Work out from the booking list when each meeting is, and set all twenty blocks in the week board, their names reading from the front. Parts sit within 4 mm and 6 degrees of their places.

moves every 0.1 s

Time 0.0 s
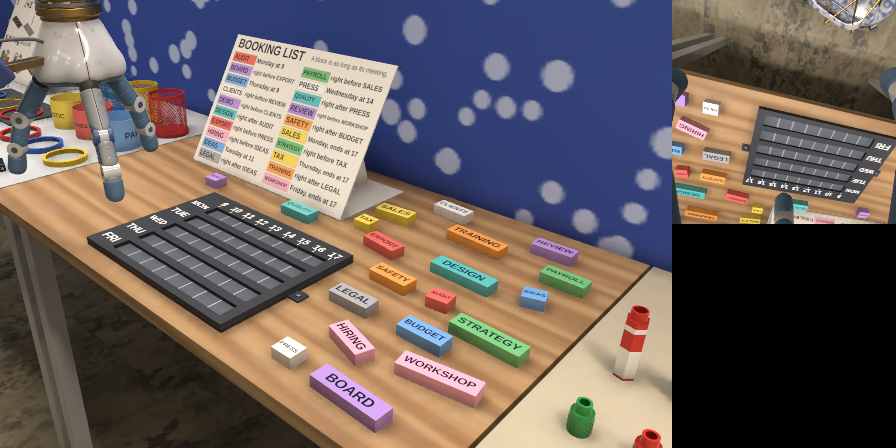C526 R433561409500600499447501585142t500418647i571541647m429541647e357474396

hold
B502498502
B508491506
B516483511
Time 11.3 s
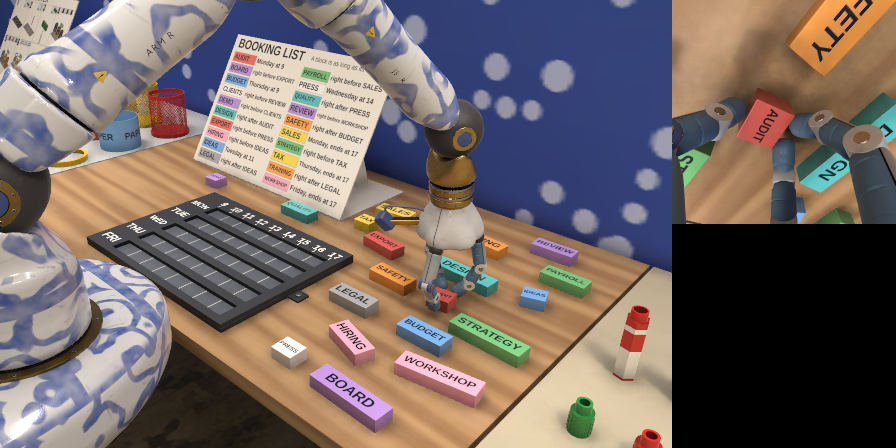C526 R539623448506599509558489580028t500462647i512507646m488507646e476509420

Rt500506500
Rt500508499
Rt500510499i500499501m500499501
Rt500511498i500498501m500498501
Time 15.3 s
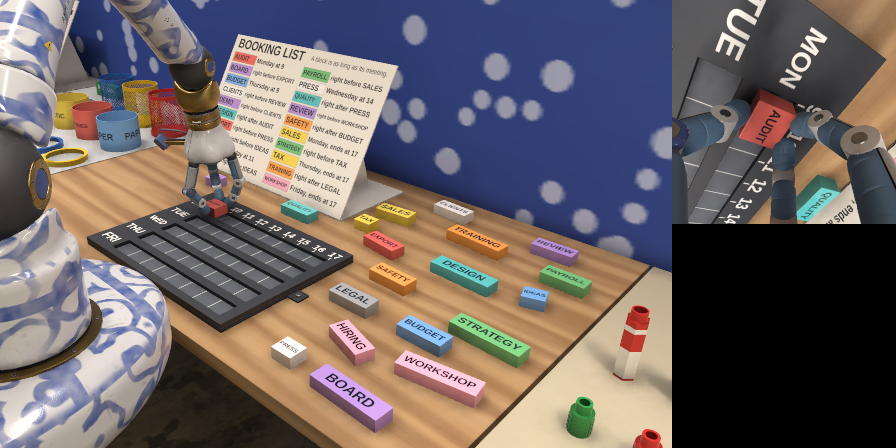C526 R445619516509599511567486573026t500465647i512507647m488506647e417505451

hold
R500499499
R500499499500501500500
R501500500500501501500
R502500502499501502500
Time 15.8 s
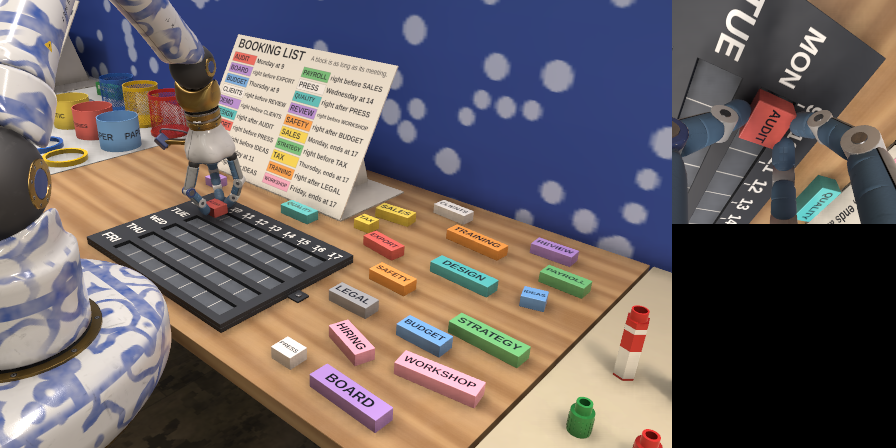C526 R445619516508599510568487572026t500465647i512507647m488506647e417505451

hold
hold
hold
R501500499
hold
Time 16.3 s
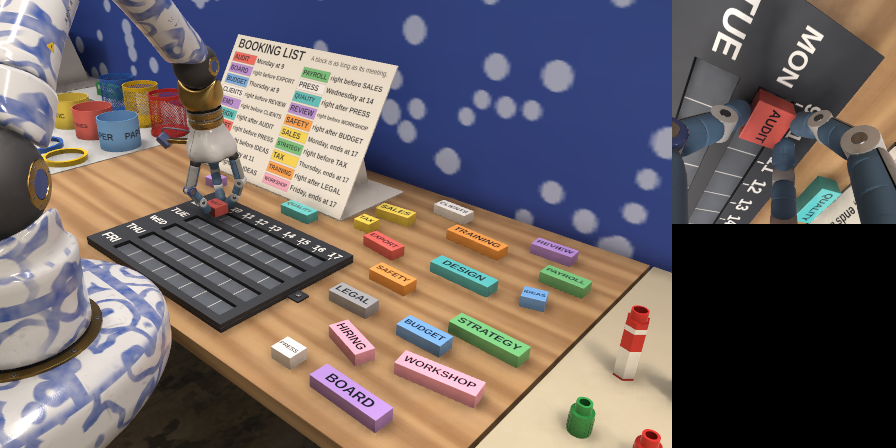C526 R446619516507599510568488572026t500465647i512507647m488506647e418505451

R501501500
hold
R500501500
R500501500
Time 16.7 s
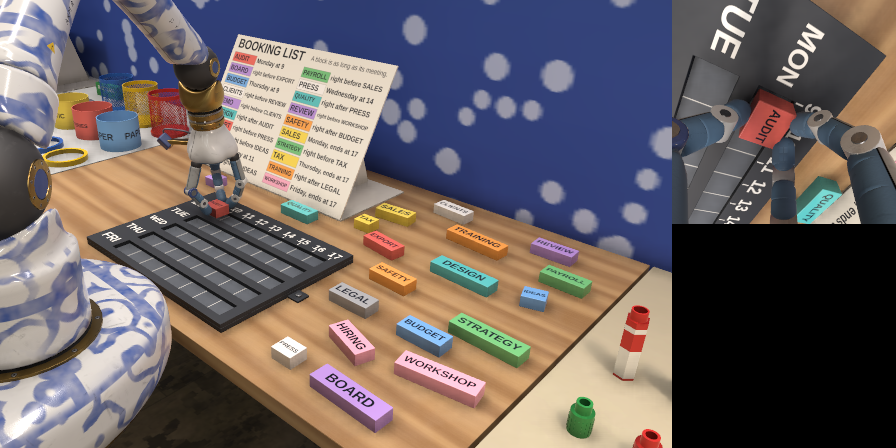C526 R446620517507599510568488572026t500465647i512507647m488506647e418505452

R500501500
R500501500
R500501499
R500502499
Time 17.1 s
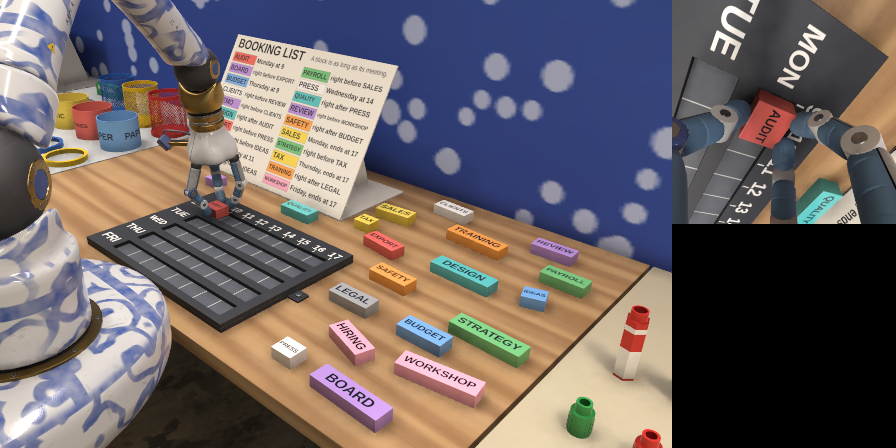C526 R446620516508599510568488572026t500465647i512506647m488506647e418506452

hold
R500500500
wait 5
R499500501
hold
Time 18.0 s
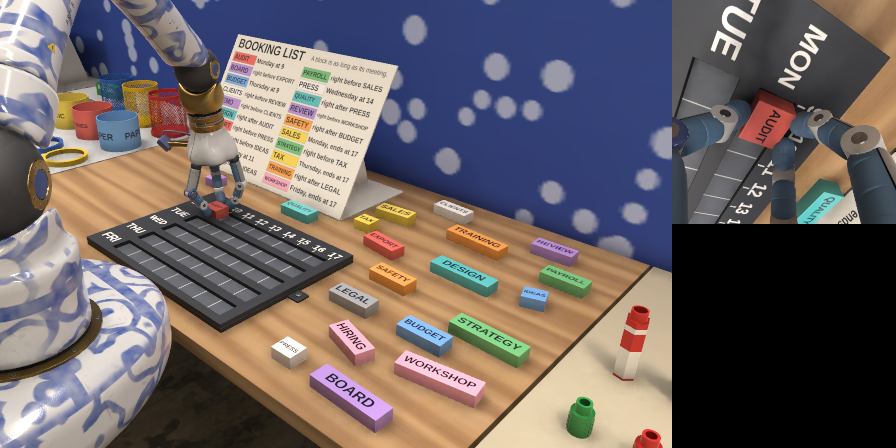C526 R446620516507599510568488572026t500465647i512507647m488506647e418506452

R499499501
hold
R500500500
hold
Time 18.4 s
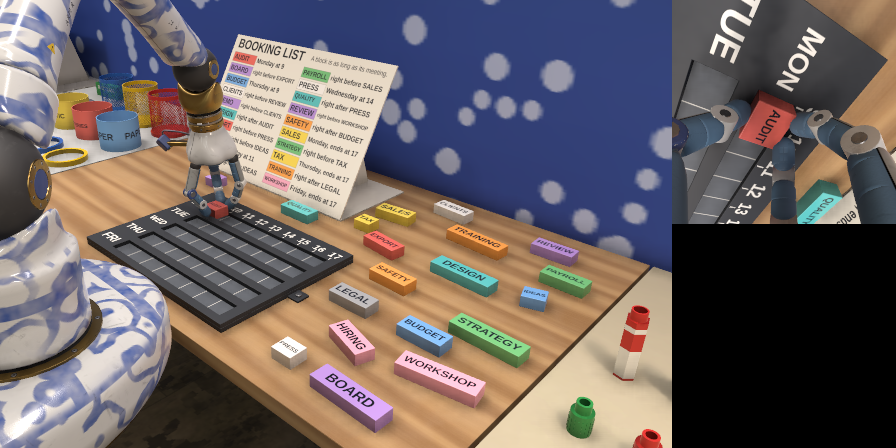C526 R445620517508599510568488572026t500465647i512507647m488506647e418506452

Rt500493500i504502500m496502500
Rt500491500
Rt500491500
Rt500490500i503502500m496502500
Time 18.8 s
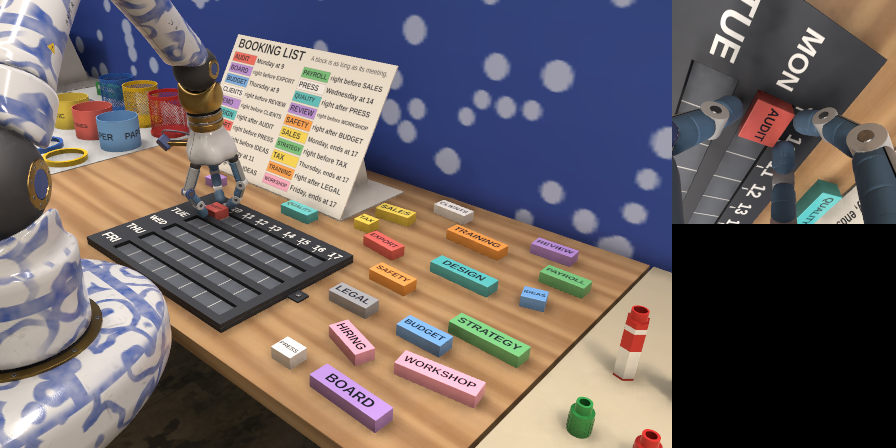C526 R445620517507599510568488572036t500457646i515508647m485508647e418506452

Rt500493500i501501500m499501500
Rt500499500
Rt500505500
hold
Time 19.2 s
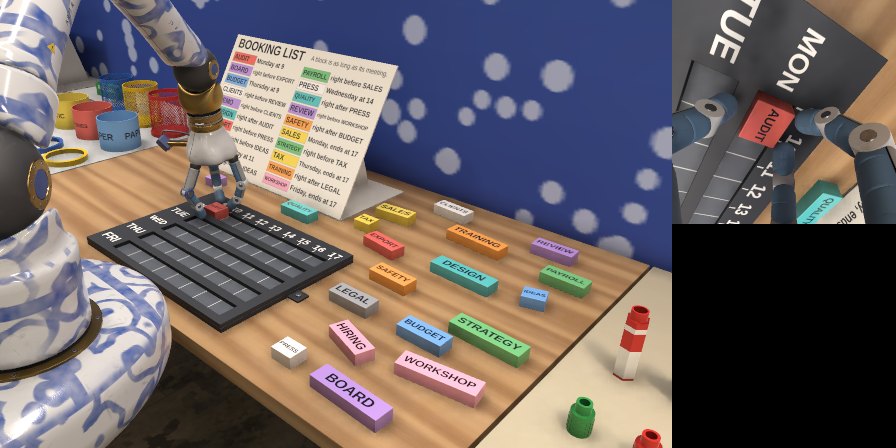C526 R445620517507599510568488572038t500455646i516509647m484509647e418506452

Rt500504500
Rt500502500
Rt500502500
Rt500503500
Rt500505500
R501499500t500511500i512507500m488507500
R501495500t500508500i516510500m484509500
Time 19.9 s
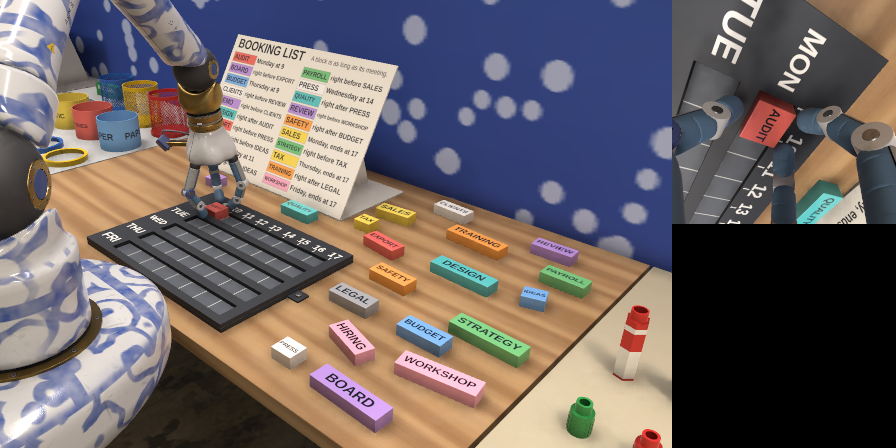C526 R445620517507599510568488572039t500458647i517510647m483510647e418506452

R502490500t500508499
R505484498t500503499
R511481494t500499499
R523484488t500497500
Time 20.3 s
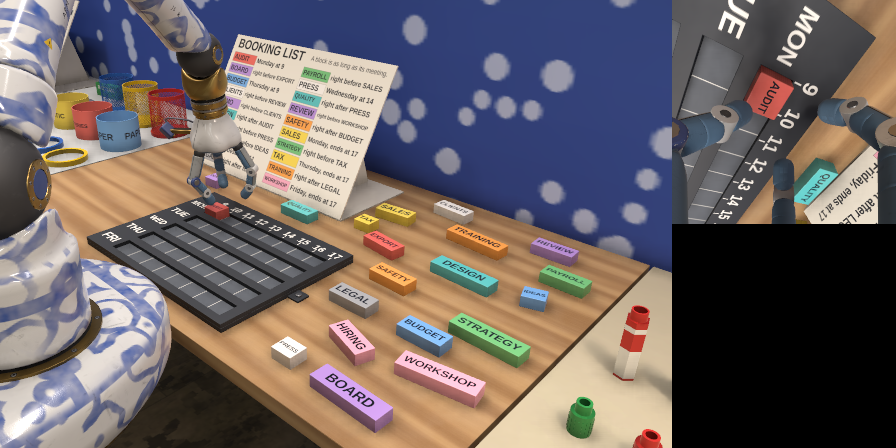C526 R449613515508599510568488572056t500465646i532519647m468518647e419502449

R534490482
R542496478
R545499476500501500500
R545500475
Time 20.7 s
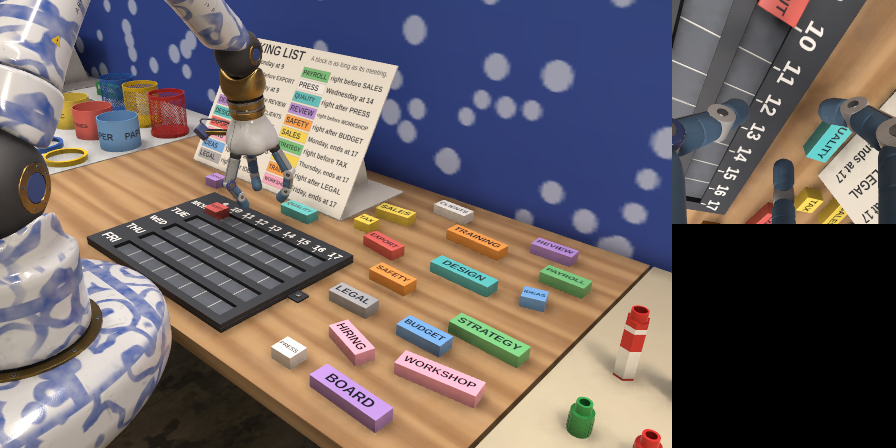C526 R467612505507599510569488572058t500463646i532519647m468518647e428499445

R544499476
R545500477
R546501477499501500500
R547500476
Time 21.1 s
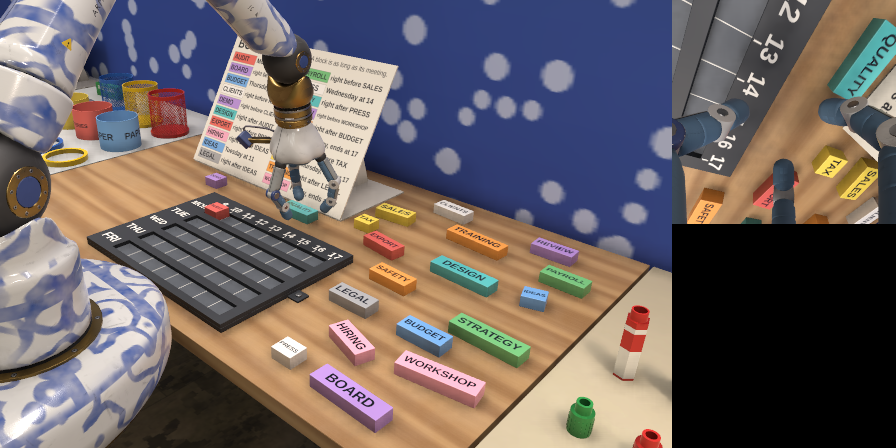C526 R487612495507599509569488571058t500463646i532519647m468518647e440499441

R546500476
R546499476500501499500
R545499476
R545499475
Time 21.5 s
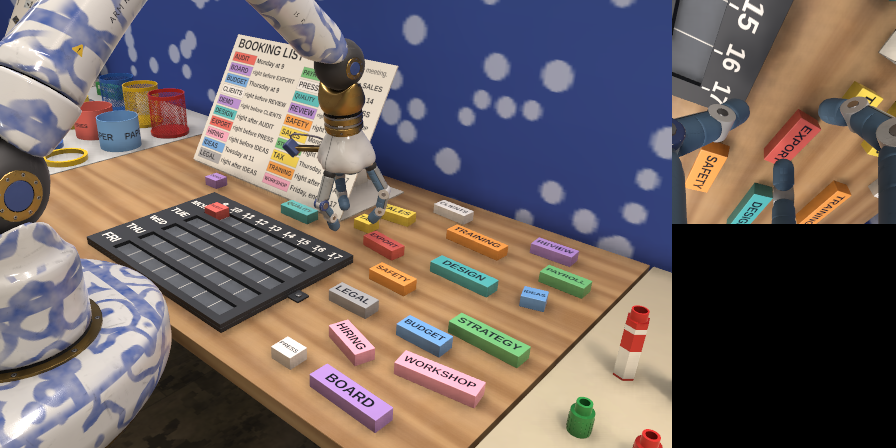C526 R507612485508599509570488571058t500463646i532519647m468518647e451500437

R546499475
R547500476500501500500
R546501476
R545500476
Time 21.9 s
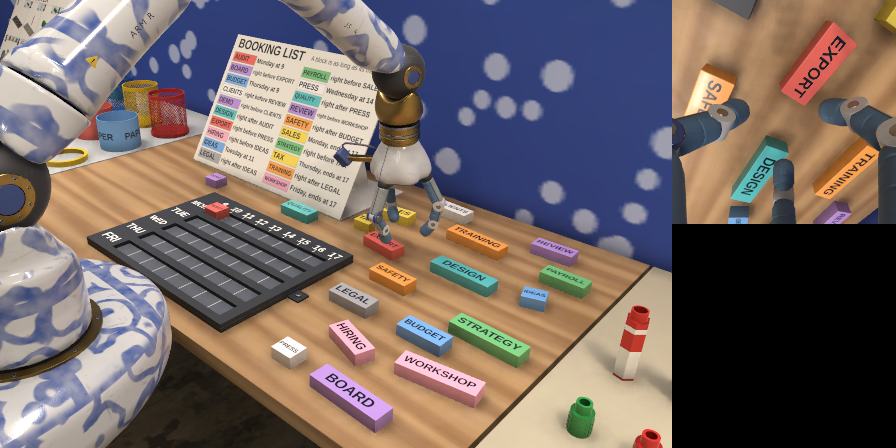C526 R527612475507599509570489570058t500463646i532519647m468518647e463505433

R544499477500501499500
R543501478e522517493
R539503480e521518494
R532506484
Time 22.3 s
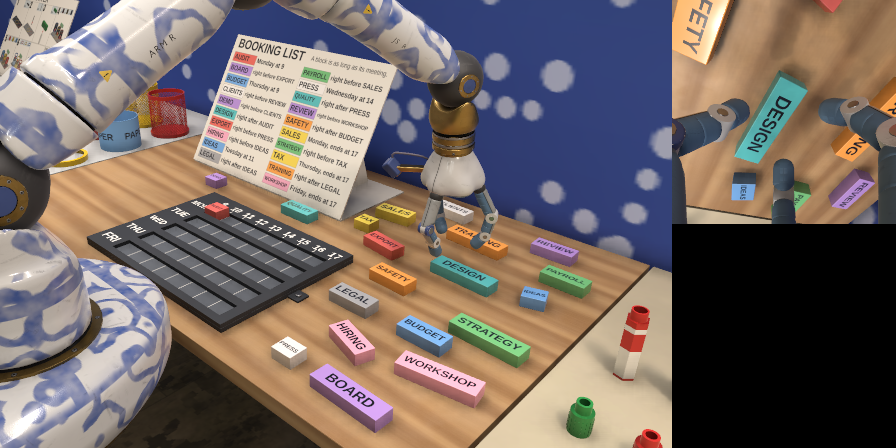C526 R543612467507599508571489570058t500463646i532519647m468518647e473512429

R524508487
R513510493
R504509498
R500506500
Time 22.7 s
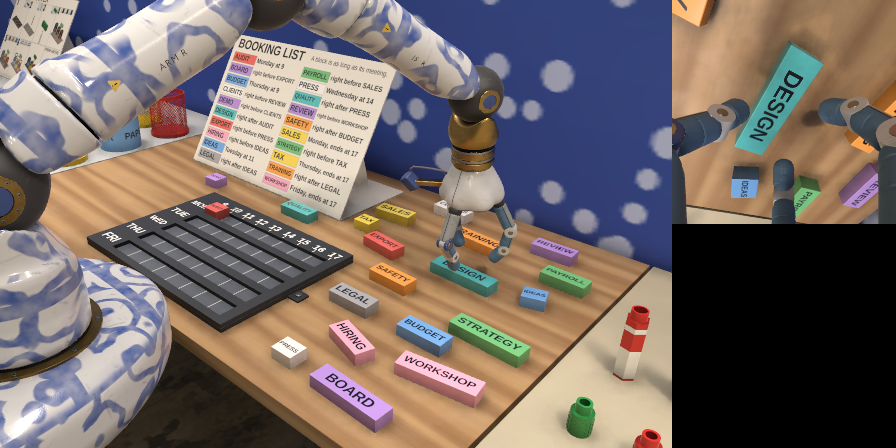C526 R549616463508599508571488570058t500463646i532519647m468518647e478517428

hold
hold
hold
R500501501
R500503501
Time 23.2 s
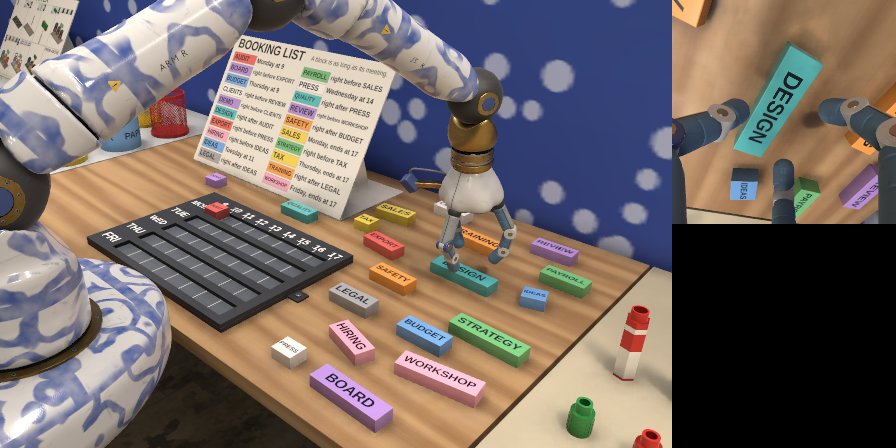C526 R549617463508599509571488570058t500463646i532519647m468518647e478518428

R499506500
R499509500
R500510500
R500510501
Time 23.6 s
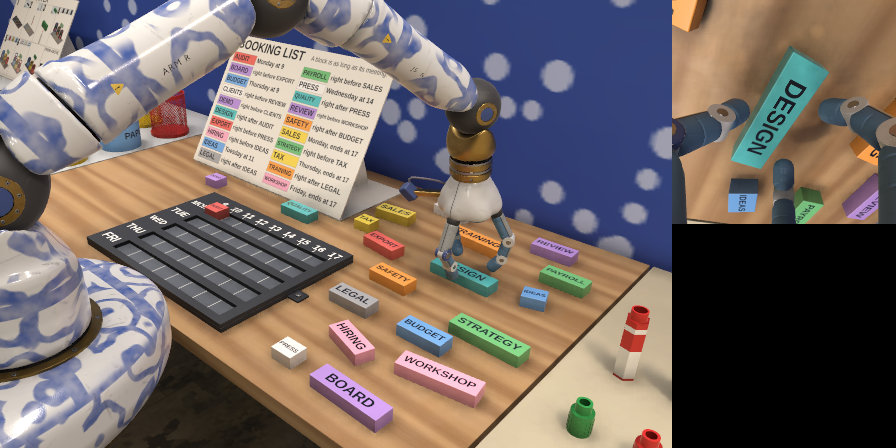C526 R549621464508599508571488570058t500463646i532519647m468518647e478519429

R500508501
R500505500
hold
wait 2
Rt500504500i495497499m506497499
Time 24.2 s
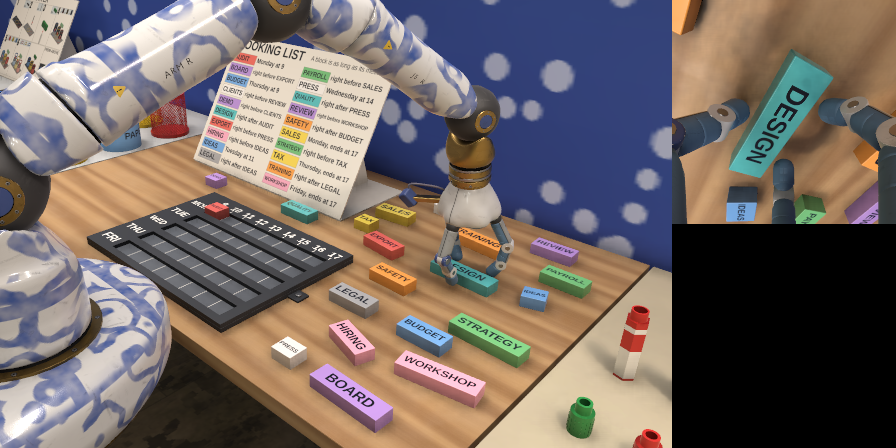C526 R549623464508599509571488570058t500463646i532519647m468518647e479521429

hold
Rt500505500
Rt500504500i496497500m504498500
Rt500504500i496498500m504498500
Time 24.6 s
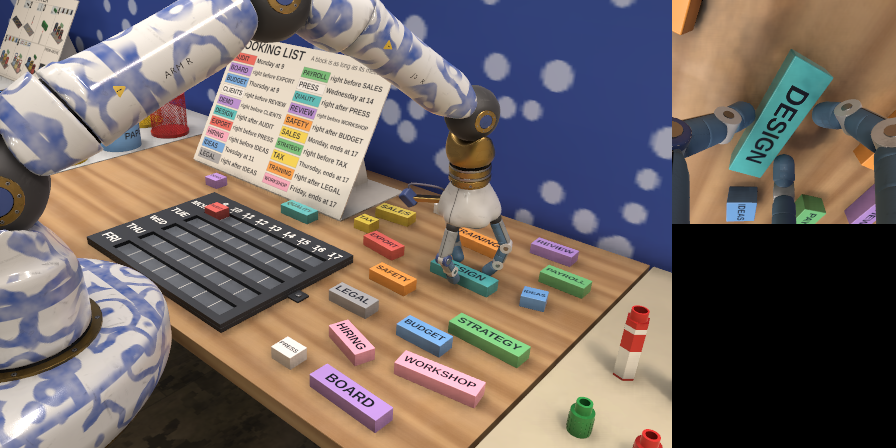C526 R549623464508599509571488570047t500468646i527516646m474515646e479521429

Rt500504500i496498500m504498500
Rt500504500i496498500m504498500
Rt500499500i496497500m504497500
Rt500499500i496497500m504497500
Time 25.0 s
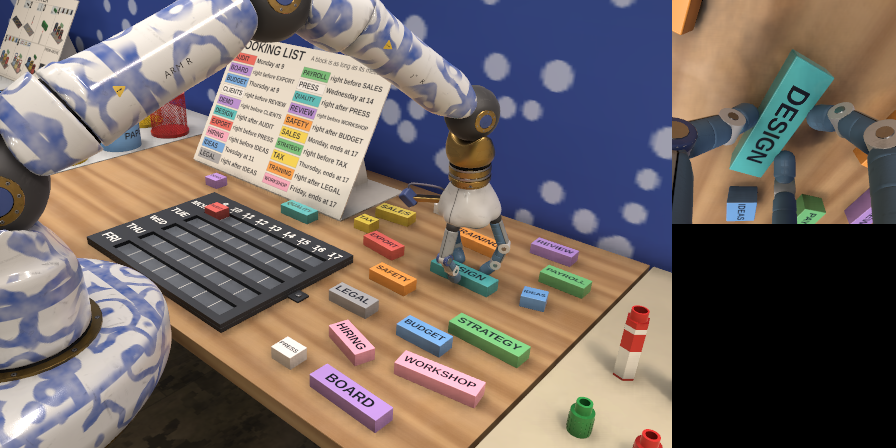C526 R549623464508599509571488570040t500470647i523514647m477514647e479521429

Ri496497500m505497500
Ri496497500m505497500
Ri495497500m505496500
Ri495497500m505496500
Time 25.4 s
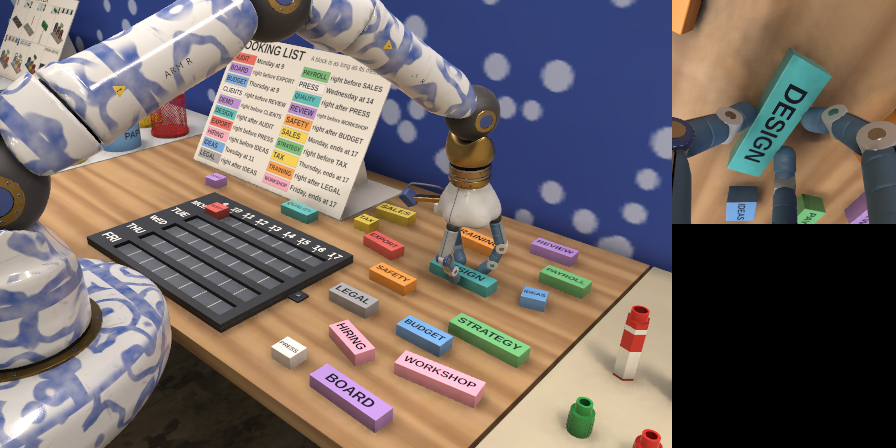C526 R549623464508599509571488570035t500468647i519512647m481512648e479521429

Ri494496499m506496499
Ri499498499m507495499
Rm507495499
Rm506495499
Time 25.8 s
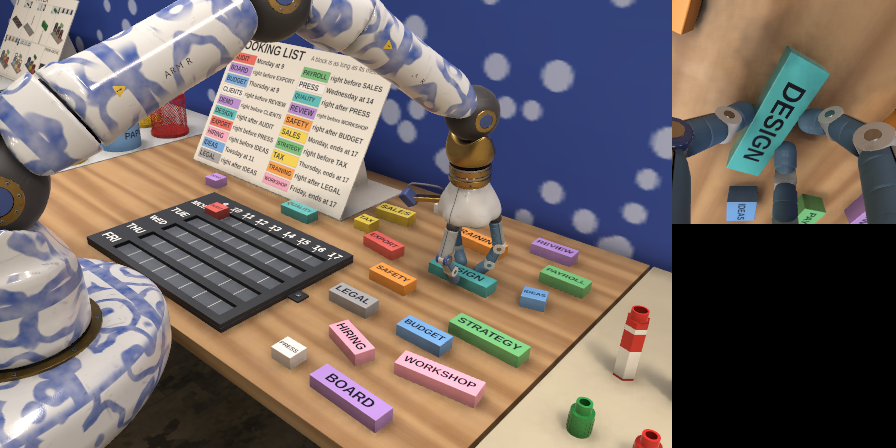C526 R549623464508599509571488570032t500467647i518511647m485510648e479521429

Rm507494498
Rt500507499i497498500m496499500
Rt500508499i496497500m495498500
Rm494497500
Rt500509498i497496499m494497500
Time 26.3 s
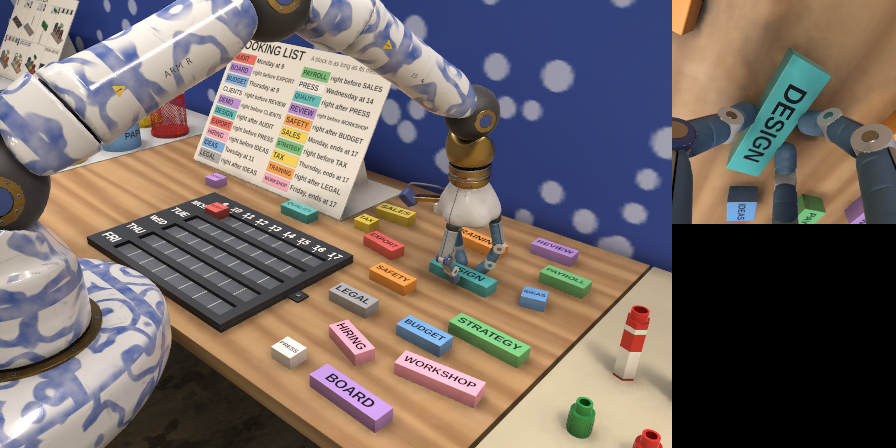C526 R549623464508599509571488570031t500469647i516511648m483511649e479521429

Rt500510497i498495498
Rt500511497i501494499m495497500
hold
hold
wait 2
